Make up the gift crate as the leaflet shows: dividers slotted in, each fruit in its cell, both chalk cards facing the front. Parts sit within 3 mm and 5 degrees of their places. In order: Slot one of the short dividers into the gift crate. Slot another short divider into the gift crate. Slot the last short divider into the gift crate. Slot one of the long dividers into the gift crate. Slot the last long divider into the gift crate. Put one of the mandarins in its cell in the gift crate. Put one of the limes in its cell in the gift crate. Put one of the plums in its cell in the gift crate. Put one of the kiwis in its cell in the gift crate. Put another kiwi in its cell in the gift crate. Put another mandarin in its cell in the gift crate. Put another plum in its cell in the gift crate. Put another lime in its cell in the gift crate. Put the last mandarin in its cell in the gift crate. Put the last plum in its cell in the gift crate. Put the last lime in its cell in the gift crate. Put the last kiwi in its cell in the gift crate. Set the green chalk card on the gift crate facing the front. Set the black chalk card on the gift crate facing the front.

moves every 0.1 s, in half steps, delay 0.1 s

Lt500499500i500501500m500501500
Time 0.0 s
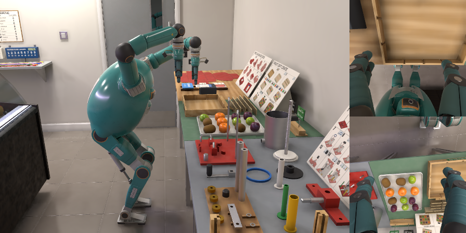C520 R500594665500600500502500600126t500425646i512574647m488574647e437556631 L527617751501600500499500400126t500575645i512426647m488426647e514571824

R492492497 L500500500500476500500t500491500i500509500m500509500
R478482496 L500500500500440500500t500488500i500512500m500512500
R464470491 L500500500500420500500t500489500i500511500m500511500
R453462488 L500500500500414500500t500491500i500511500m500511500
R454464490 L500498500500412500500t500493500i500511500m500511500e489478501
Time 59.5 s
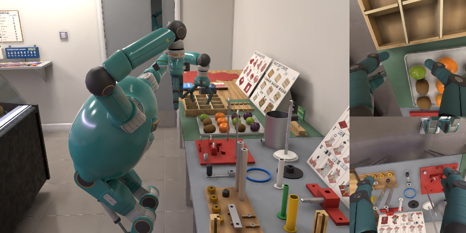C520 R497583525500600500505500600126t500425646i512574647m488574647e438558494 L533633688494600503597506477097t500542646i512458647m488397628e486580744

L580504450496536493500e566484457
L580510450495534494500t500499499e562486455
L575516453495530496500
L556526464498520496500
L536528477498510496500
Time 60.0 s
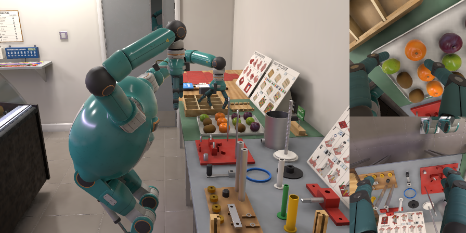C520 R497583525500600500506500600126t500425646i512574647m488574647e438558494 L554637674499600501585502448096t500540645i512458647m488397628e506577731

L515518490
hold
hold
hold
L498522501t500498500
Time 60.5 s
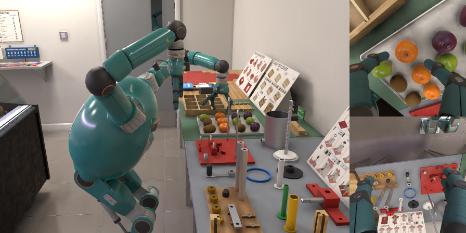C520 R497583525500600500505500600126t500425646i512574647m488574647e438558493 L557640672500600500584500446096t500540645i512458647m488397628e509578728

L495542503
L495546503
L498538501
L499522498
hold
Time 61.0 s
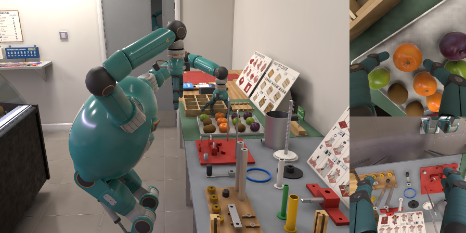C520 R497583525500600500505500600126t500425646i512574647m488574647e438558493 L557649672500600500584500446094t500538645i512458647m488397628e510581729

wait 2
Lt500493499i500510500
Li500508501
Li500508501
Lt500496499i500507501
Lt500493498i500508501
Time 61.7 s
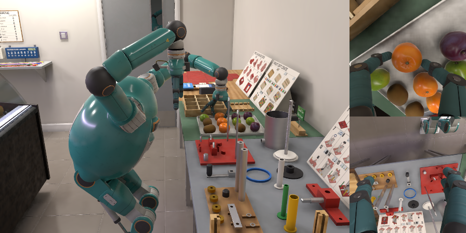C520 R497583525500600500505500600126t500425646i512574647m488574647e438558493 L557649672500600500584500446086t500533644i512463648m488397628e510581729

Lt500492498i500509500
Lt500492498i500508500
Lt500491498
hold
Lt500493499
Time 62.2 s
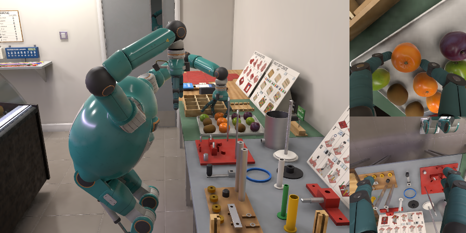C520 R497583525500600500505500600126t500425646i512574647m488574647e438558493 L557649672500600500584500446083t500530643i512463649m488397628e510581729

hold
hold
L500494500
L500482500
L500458500
L500438504e488476499
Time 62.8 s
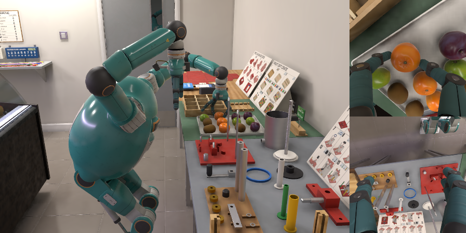C520 R497583525500600500505500600126t500425646i512574647m488574647e438558493 L557648672500600500584500446082t500529643i512462649m488397628e510581729

L500430527
L501438554
L501464580
L501488598501500502500
L500500606
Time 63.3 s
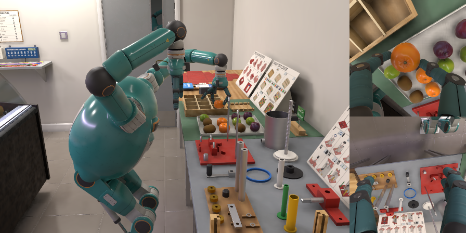C520 R497583525500600500506500600126t500425646i512574647m488574647e438559494 L557632686500600500584500446082t500529643i512462649m488397628e500579736

L500502608
L499502606
L499500606
L501500607503502501500
L500502606
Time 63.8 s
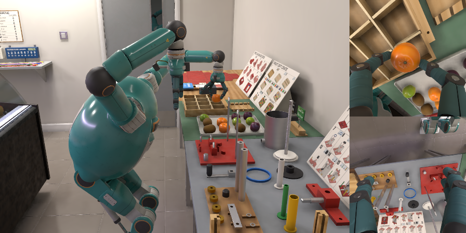C520 R497583525500600500505500600126t500425646i512574647m488574647e438559494 L557633716499600500584501446082t500529643i512462649m488397628e488583744

L500502606
L500500606e483498506
L500500608
L501500607503500501500
L501504603
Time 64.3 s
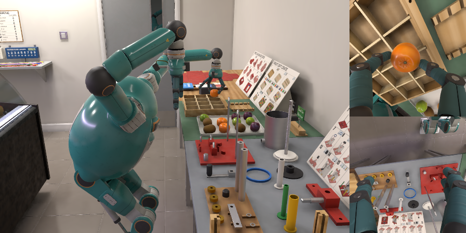C520 R497583525500600500505500600126t500425646i512574647m488574647e438558493 L557633743499600500584501445082t500529643i512462649m488397628e484583746

L501506594
L500516570
L500524543
L501516520
L500506504
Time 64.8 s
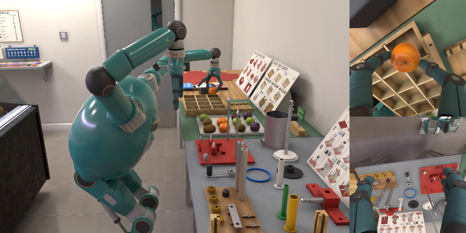C520 R497583525500600500505500600126t500425646i512574647m488574647e438558493 L557637764497600501584503445082t500529643i512462649m488397628e487585746

hold
hold
L503516496
L504534494500502500500
L503542496
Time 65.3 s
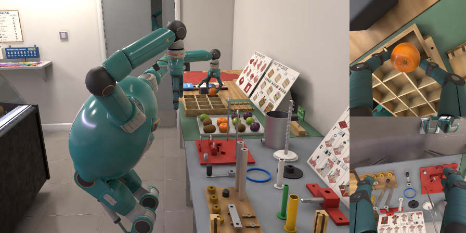C520 R497583525500600500505500600126t500425646i512574647m488574647e438558493 L557639765498600502584503445082t500529643i512462649m488397628e486585746

L502538499
L500528500
L499520498
L499510498
hold
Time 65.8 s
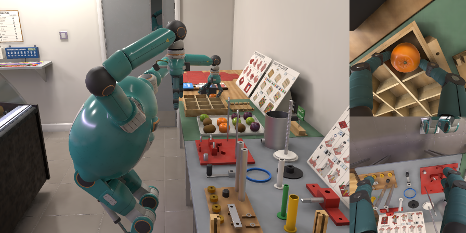C520 R497583525500600500505500600126t500425646i512574647m488574647e438558493 L558648764497600502583503444082t500529643i512462649m488397628e487587746

hold
Lt500507500i500496500
Lt500511500i500493500
Lt500514500i500490500
Lt500515500i500488499
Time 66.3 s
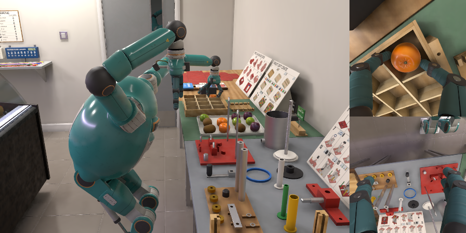C520 R497583525500600500505500600126t500425646i512574647m488574647e438558493 L557648764498600502583503444086t500532643i512462649m488397628e486587746

Lt500516501
L502502499t500516502i500487500
Lt500515503i500487500
Lt500513503
Lt500510502
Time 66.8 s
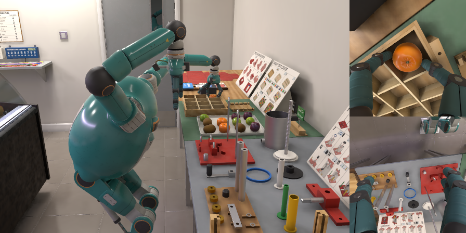C520 R497583525500600500505500600126t500425646i512574647m488574647e438558493 L557648764498600502583503444088t500535643i512462649m488397628e486587746

Lt500508501
Lt500506500
Lt500505498
Lt500504498
L502502499t500505498i500489499
L500496500t500505499
L500484500i500492499
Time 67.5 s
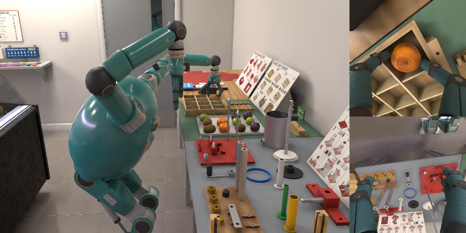C520 R497583525500600500506500600126t500425646i512574647m488574647e438558493 L558648764498600502583503444087t500532641i512458650m488397628e486587746

L498470501t500504502i500494499
L500452500t500501504i500498499
L501442502t500500504i500503500
L500456500i500505499
L502474499
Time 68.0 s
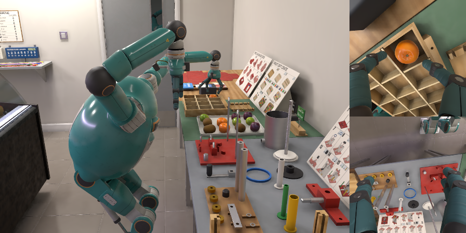C520 R497583525500600500505500600126t500425646i512574647m488574647e438558493 L557637764498600501583503445093t500536644i512454649m488397628e487585745

hold
L500498500i500501499
Li500500499
hold
Lt500520500i500509499
Li500510500
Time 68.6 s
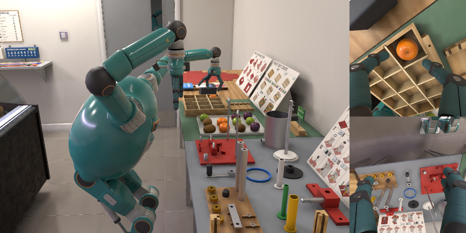C520 R497583525500600500505500600126t500425646i512574647m488574647e438558493 L557635764498600502583503445092t500536645i512458647m488397628e487585745

Lt500519500
Lt500510500i500508501
Li500508500
Lt500502500i500508500
Li500509500
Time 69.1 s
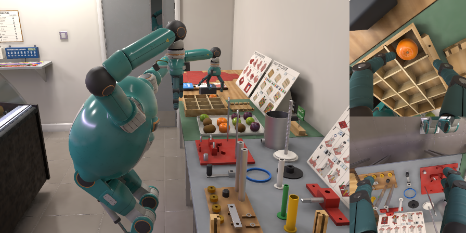C520 R497583525500600500505500600126t500425646i512574647m488574647e438558493 L557635764498600502583503445108t500559646i512471647m488397628e487585745

Li500508500
Lt500499500i500508500
hold
hold
Lt500501500
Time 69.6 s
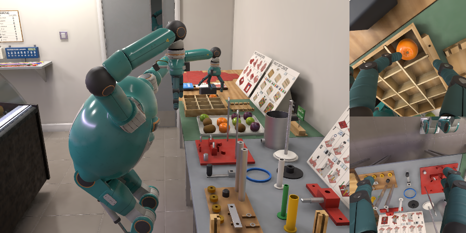C520 R497583525500600500505500600126t500425646i512574647m488574647e438558493 L557635764498600502583503445101t500558646i512482647m488397628e487585745

Lt500501500
L503500496
L507500478500502500500
L515498454501504502500
L522498430501506502500e513490491
L529500413501508502500e520488487
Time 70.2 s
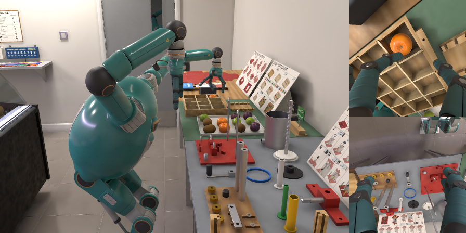C520 R497583525500600500505500600126t500425646i512574647m488574647e438558493 L560634755497600502582504442102t500559646i512482647m488397628e489584744

L532500405501510502500e528490484
L532502400501510502500
L532500400501510502500
L534498399501510502500
L533500402499510503500
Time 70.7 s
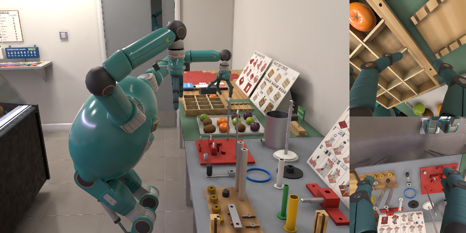C520 R497583525500600500505500600126t500425646i512574647m488574647e438558494 L568634730496600504576506436102t500559646i512482647m488397628e496582740

L533500402498510501500
L532500400500508500500
L532500400501508502500e551486451
L533500402501510502500
L535498401503510501500
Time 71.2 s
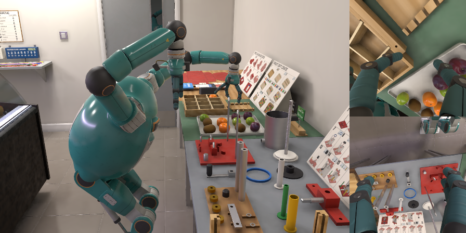C520 R497583525500600500505500600126t500425646i512574647m488574647e438558494 L577634703495600505570507429102t500559646i512482647m488397628e510580729

L535500401501510502500
L533500402500510500500
L533500402500510500500
L533502402503510501500
L531510407503508501500
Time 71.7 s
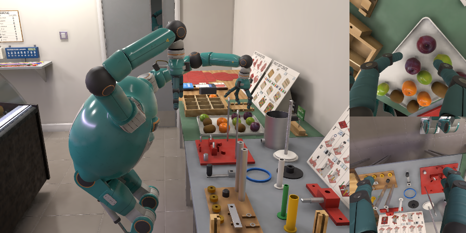C520 R497583525500600500505500600126t500425646i512574647m488574647e438558493 L586634676494600507563509423102t500559646i512482647m488397628e524580711

L529518413500506500500
L520526438499504498500
L512528462499504498500
L506518486
L501506497500500500500
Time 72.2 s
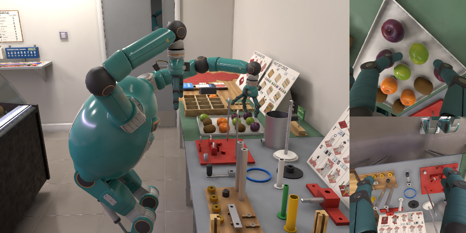C520 R497583525500600500505500600126t500425646i512574647m488574647e438558493 L592640658494599508559510420102t500559646i512482647m488397628e532583694

hold
L500500500
L500504500
L499522498e499504503
L499538498500502500500e503508501
L499542498
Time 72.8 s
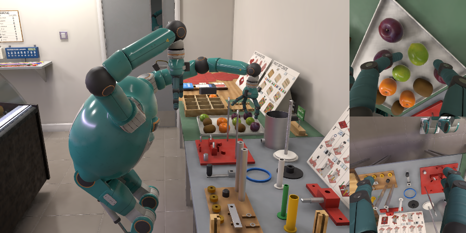C520 R497583525500600500505500600126t500425646i512574647m488574647e438558493 L592643658494599508559510420102t500559646i512482647m488397628e533585694

L499536498
L498522501
hold
L500500500
hold
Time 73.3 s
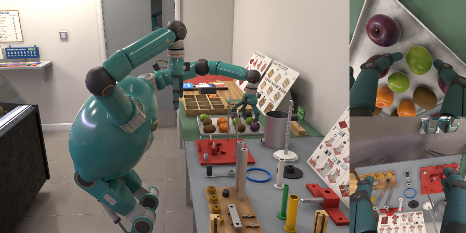C520 R497583525500600500505500600126t500425646i512574647m488574647e438558493 L591650658494599508559510420102t500559646i512482647m488397628e533587694

Lt500494500i500506500
Li500512496
Lt500494500
Lt500496500i500512495
Lt500495500i500511495
Li500511495
